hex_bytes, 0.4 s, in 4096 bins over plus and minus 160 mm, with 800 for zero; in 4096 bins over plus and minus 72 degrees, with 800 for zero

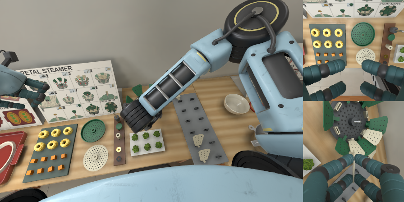R 8 460 250, 21 82 54, 25 -57 78, 0, tips 18 -6 132, 19 8 131, -19 7 131, -19 -8 131. L -365 314 193, 0 100 0, 99 0 15, 20, tips 19 18 109, 19 -18 109, -19 -18 109, -19 18 109. Base. Head -9 57. Camera 635, 0 84 54, 100 0 0

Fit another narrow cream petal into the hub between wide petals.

9038388477F9915686FFF800800800800800800800800800800800800800800800800800800D28800800800800800800800800800800800800800800800800800
